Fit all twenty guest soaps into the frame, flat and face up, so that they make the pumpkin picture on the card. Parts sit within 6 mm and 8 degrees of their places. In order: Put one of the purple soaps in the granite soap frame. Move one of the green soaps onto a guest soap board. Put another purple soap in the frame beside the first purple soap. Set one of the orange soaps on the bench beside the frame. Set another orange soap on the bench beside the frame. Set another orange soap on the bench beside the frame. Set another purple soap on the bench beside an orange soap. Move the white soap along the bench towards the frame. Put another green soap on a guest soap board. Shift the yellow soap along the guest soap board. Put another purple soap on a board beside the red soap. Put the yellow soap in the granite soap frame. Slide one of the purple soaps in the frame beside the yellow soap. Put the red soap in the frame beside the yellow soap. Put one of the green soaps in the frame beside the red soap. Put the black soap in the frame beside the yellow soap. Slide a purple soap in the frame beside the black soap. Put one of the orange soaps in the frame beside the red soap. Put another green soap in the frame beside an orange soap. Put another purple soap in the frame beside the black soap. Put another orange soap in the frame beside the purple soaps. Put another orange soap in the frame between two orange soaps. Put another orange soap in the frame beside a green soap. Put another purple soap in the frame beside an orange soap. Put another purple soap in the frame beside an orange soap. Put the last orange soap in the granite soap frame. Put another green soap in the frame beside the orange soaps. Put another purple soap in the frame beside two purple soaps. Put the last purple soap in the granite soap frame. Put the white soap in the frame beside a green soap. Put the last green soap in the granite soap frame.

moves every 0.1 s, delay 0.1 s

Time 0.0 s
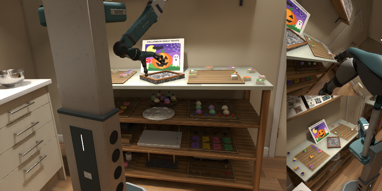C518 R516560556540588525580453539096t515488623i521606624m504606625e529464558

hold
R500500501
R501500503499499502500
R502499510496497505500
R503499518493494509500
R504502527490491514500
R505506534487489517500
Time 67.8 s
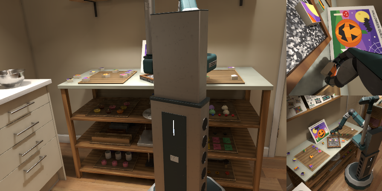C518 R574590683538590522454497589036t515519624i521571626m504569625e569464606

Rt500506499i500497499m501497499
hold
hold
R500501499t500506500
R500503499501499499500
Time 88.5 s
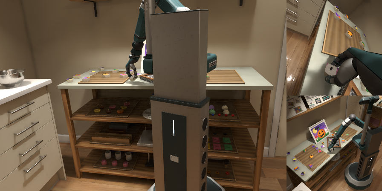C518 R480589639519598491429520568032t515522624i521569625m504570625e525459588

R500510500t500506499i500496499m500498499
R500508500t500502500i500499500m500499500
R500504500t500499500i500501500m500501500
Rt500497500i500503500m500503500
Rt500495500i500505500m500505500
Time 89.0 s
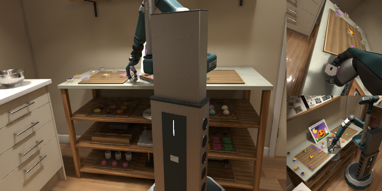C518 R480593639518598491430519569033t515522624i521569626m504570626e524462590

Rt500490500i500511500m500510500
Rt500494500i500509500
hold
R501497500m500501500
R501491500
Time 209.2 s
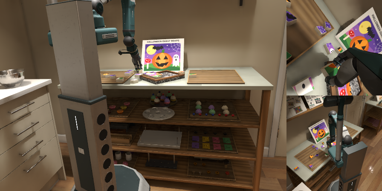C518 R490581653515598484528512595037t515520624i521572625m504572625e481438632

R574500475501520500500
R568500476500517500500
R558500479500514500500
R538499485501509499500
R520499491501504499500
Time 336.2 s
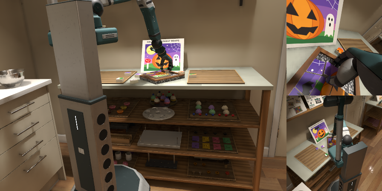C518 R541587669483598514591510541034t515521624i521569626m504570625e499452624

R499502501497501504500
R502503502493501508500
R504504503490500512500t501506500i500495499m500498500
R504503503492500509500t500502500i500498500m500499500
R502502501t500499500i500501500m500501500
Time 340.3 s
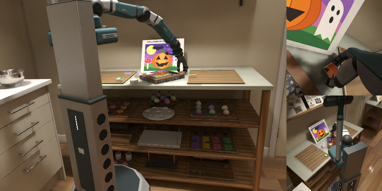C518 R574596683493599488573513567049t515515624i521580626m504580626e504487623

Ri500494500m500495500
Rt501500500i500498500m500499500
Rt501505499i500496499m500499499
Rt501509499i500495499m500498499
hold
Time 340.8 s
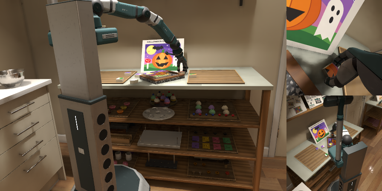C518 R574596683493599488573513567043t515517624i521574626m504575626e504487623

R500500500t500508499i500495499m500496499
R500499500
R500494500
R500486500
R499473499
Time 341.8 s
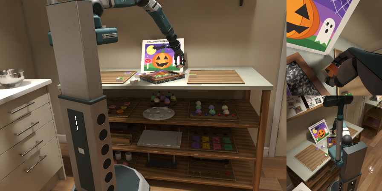C518 R566581676494599489574512567040t515519624i521573625m504575625e504463622

R457500459
R463500465500502501500
R476500477
R488501488
hold
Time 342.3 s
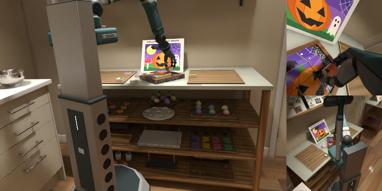C518 R548580659494599491576511565040t515519624i521573625m504575625e501446619

R499501499
hold
hold
R500502500500501500500
R500504500501502501500
R500509500
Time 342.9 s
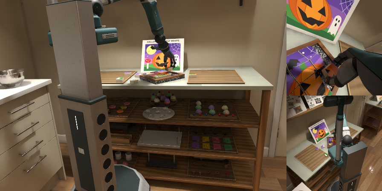C518 R547581658493599490576511564040t515519624i521573625m504575625e501446619

R500513500
R500513500
R499510500
R498506500
R497503501501500500500t499508499
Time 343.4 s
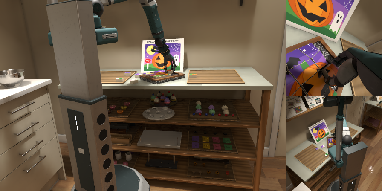C518 R547587658493599491577512563040t515519624i521573625m504575625e502451620

R497501501
R496501501
R497501501499500502500
R500502501497500504500
R503503502493500508500
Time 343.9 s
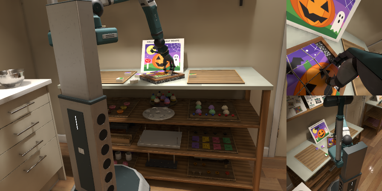C518 R545587659491599491577512563040t513519624i521573625m504575625e502451620

R504504503490500512500t502506500i500497500m500497500
R503503502493500509500t500502500i500499500m500499500
R501502501t499499500i500501500m500501500
Rt499497500i500503500m500503500
Rt499495500i500505500m500505500
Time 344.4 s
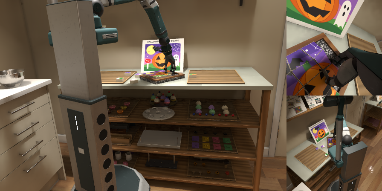C518 R546589659478595480574530561041t514518625i521573626m504575625e502455621

Rt501493500i500508500m500507500
Rt501495500m500504500
hold
Rt501500500
R500499500
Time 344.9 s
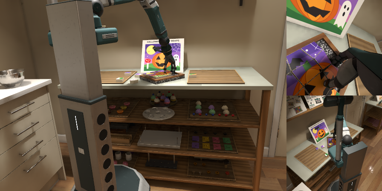C518 R546589659478596480574530561056t514511625i521582626m504582625e502455621

R500495500
R500490500
R501484499
R504482498501502500500t500498500i500502500m500502500
R514487493504509499500
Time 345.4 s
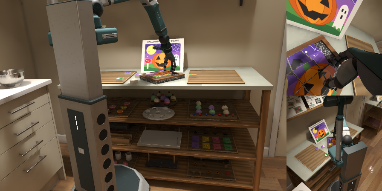C518 R546584659478596481574529561056t515511625i521582625m504582625e502451620

R525496486507518499500
R540499477512528498500
R552500470516535496500
R556500466519539495500
R556500466521538495500
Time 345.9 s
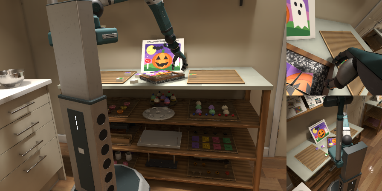C518 R566581649481597511596516524059t515510624i521584625m504584625e507451612

R550500470519533495500
R541501476516525496500
R527501484511516497500
R514501490506508498500
R506500495502503499500
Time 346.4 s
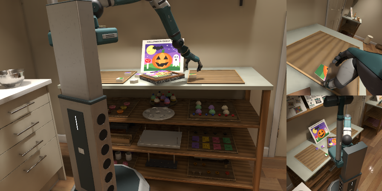C518 R586581639499590543598509482059t515510624i521584625m504584625e515458601

hold
hold
hold
R501501504
R501502510500499500500
R503506518500497500500
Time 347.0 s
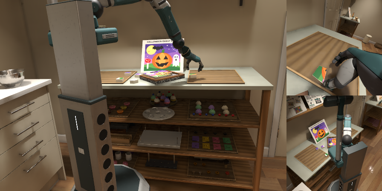C518 R588581638501590544597509479059t515510624i521584625m504584625e515459601

R504511523500496500500
R503516518
R502519509500499500500
R501519504
R500516501t500505500i500495500m500495500
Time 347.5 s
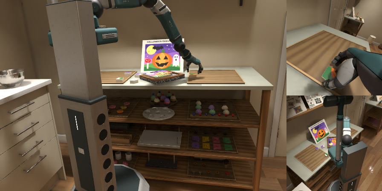C518 R590588647499590544598509484059t515510624i521584625m504584625e515468604

R499510500
R500504500i500495500m500495500
R500501499t500504500i500495500m500495500
Rt500504500i500495500m500495500
R500500500t500504500i500495500m500495500
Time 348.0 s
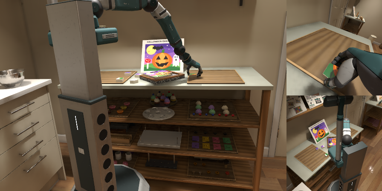C518 R590593647499590544598509484050t515514625i521579626m504579625e515473605

Rt500499500i500495500m500499500
Rt500501500i500499500
Rt501506499i500498499m500498499
Rt501510499i500496499m500497499
hold
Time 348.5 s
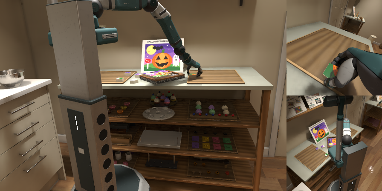C518 R590593647499590544598509484045t515515625i521574625m504575626e515473605

R500499500i500495499m500496499
R500494500
R500487500
R500477500499499500500
R499472500497497500500
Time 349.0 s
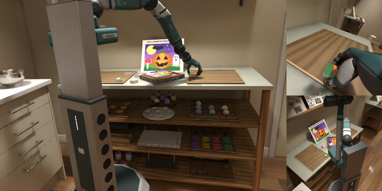C518 R590592647499590544598509484043t515516624i521574625m504575625e515470605

R497478499491490501500
R493489498485482502500
R489496497478472502500
R486498496474464503500
R484499495473459505500
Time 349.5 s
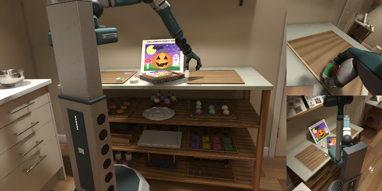C518 R587582645488597521599510509043t515516624i521574625m504575625e514460605

R483500495475456506500
R482501494477454507500
R481502493479453508500
R481502494482452509500
R481501493484451510500
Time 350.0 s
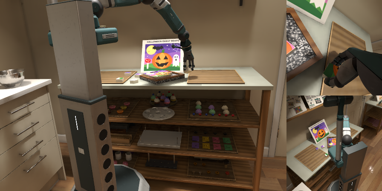C518 R578582640483593468567535565043t515516624i521574625m504575625e513462608

R481501491486451512500
R480501490489452513500
R479501489491451514500
R479500488494451516500
R480501487496453517500
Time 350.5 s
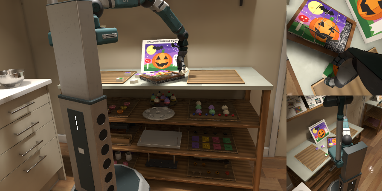C518 R568582635511580441485560578043t515516624i521574625m504575625e511466611

R481502486499454518500
R481504486501454520500
R482506486503456522500
R483508486505458523500
R484509486508461523500
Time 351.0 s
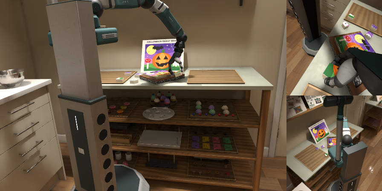C518 R557584627530588463411539521043t515516624i521574625m504575625e511468612

R486508488509466522500
R489507491509473519500t499509499
R492505495506483512500
R496503498503491506500
hold
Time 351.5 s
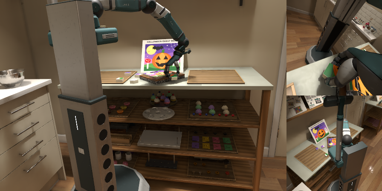C518 R550588623511599489404507472043t515516624i521574625m504575625e513475610

R499500500500499501500
hold
R500500500
hold
R500501500
R500504500t501508499
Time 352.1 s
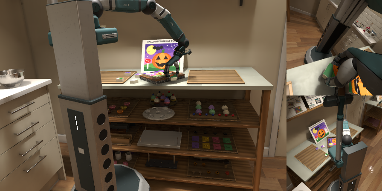C518 R549589623507599491406504467043t514516624i521574625m504575625e513476610

R500508500
R500511499t501506500i499497500m500497500
R500509499t500502500i500499500m500499500
R501505500t500499500i500501500m500501500
Rt500497500i500503500m500503500
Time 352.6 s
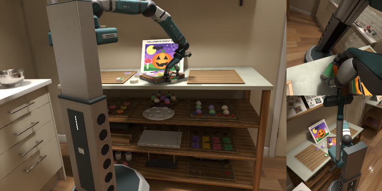C518 R549593622507599491406504467044t515516625i521574625m504575626e513480610

Rt500495500i500505500m500505500
Rt500491500i500510500m500510500
Rt500494500m500508500
Rt501497500
R500498500
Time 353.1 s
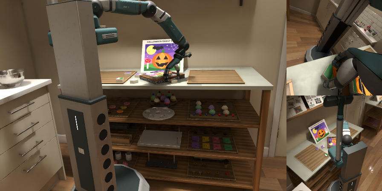C518 R550593623507599491406504467061t514508625i521584625m504585626e513481610

R500493499
R500486499
R500478499500501499500
R499477499498504497500t500502500i500498500m500499500
R499486499496511492500t500506500i500495500m500498500
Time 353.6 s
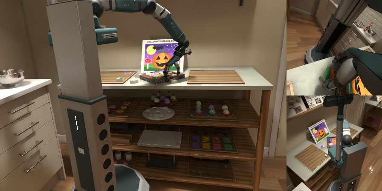C518 R550587622508599492405505468063t515508625i521585625m504586626e513474609

R499496500493519487500t500501500i500498500m500499500
R499500500491529482500i500501500m500499500
R499501499491536478500
R500501499493539478500
R501501498495542479500
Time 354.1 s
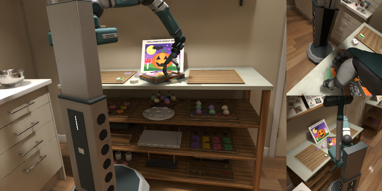C518 R550584621527592470405530507060t515509625i521584625m504585626e511462610

R501501497497544480500
R502500497499545481500
R503500496501546483500
R504500496504547484500
R504499496506548485500
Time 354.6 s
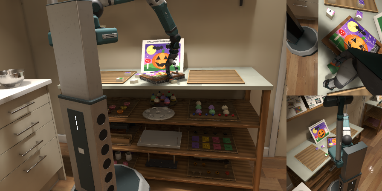C518 R550584620523580444449558563060t515509625i521584625m504584626e510453608

R503499496508548486500
R503499495511548487500
R503499494513548488500
R502500494515548489500
R502501494518548490500
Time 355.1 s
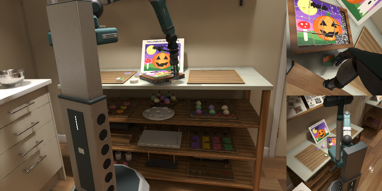C518 R551584617490587452543547577060t515509625i521584625m504584626e510445602

R501502492520547491500
R500503492521543492500
R500503493520537493500
R500503495517528495500
R500502496510517497500
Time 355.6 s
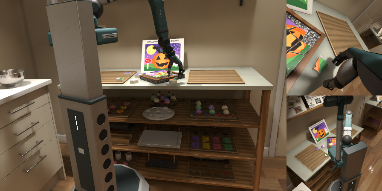C518 R551585615484599500595515527060t515509625i521584625m504584626e512444597

R500501498505508499500
hold
hold
R499501506500498500500
R498503513500496500500
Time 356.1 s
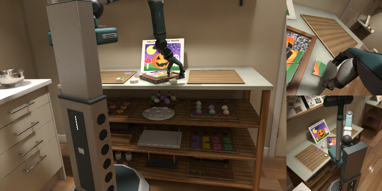C518 R551586615488599512599511512060t515509625i521584625m504584626e512445596

R497508520499494500500
R496514523499493500500
R497518516
R498518506
R499512502
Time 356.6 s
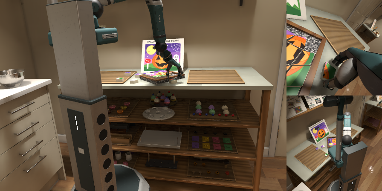C518 R550591624487599510597511520060t515509625i521584625m504584626e512451602

R500506501t500504500i500495500m500495500
R500503500
R500502500t500504500i500495500m500495500
Rt500504500i500495500m500494500
Rt500504500i500495500m500494500
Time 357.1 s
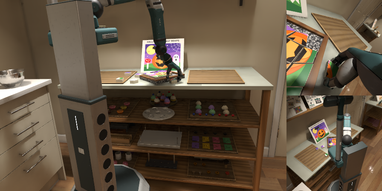C518 R550595624487599510597511520052t515513625i521579625m504580626e513454602

Rt500504500i500495500m500494500
Rt500499500i500495500m500499500
Rt500503499i500499500m500499499
Rt500508499i500498500m500498499
Rt501510499i500497499m500497499
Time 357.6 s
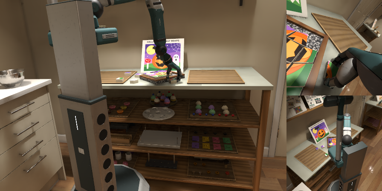C518 R550595624487599510597511520046t515513625i521574625m504575626e513454602

Ri500495499m500496499
R500499500t500509499
R500494500
R500485500
R500472502500499500500
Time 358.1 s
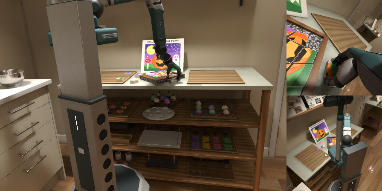C518 R550594624487599510597511520044t515516624i521575625m504574625e513454602

R501464507500497500500
R502471523499493499500
R502485539498489499500
R501495550498487499500
R500499552499487499500
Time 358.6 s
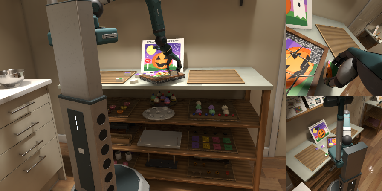C518 R551581633488599507595510530044t515516624i521575625m504574625e507442605

R499500538499491499500
R500499522500495499500
R500499510
hold
hold
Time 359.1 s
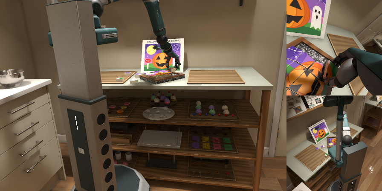C518 R552580650488599504590509543044t515516624i521575625m504574625e504445613

hold
R500501500500499500500
R500503500499498500500
R500507501
R500511501
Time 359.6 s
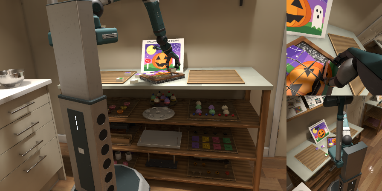C518 R552582650488599503589509544044t515516624i521575625m504574625e504446613

R500511500
R500509500
R499504500
R498501500
R497501500
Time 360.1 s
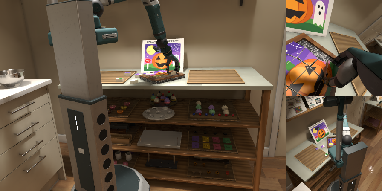C518 R551586650488599503589509544044t515516624i521575625m504574625e505450614

R497501500
R498501500499500501500
R500502501498500503500
R503504502495500507500
R504505502493501511500t501506500i499496500
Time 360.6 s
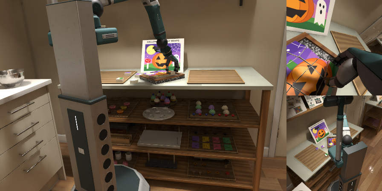C518 R550587651485599501589513544044t515516624i521575625m504574625e505450615

R503504501495501508500t500502500i500499500m500499500
R501502500t500499500i500501500m500501500
Rt500497500i500503500m500504500
Rt500495500i500505500m500505500
Rt500493500i500508500m500508500
